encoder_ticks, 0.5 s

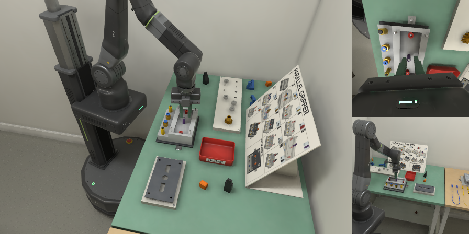R joints -3 26 101 0 53 69, 468 -43 89, 0 0 -100, 91 41 0, 19. Torso joints 430. Base. Camera 773 -735 774, -33 65 -68, 89 45 -1
2011,2347,3192,2046,2651,2835,19,430,0,0,2048

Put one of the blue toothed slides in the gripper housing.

1868,2426,3037,2050,2730,2930,31,430,0,0,2048
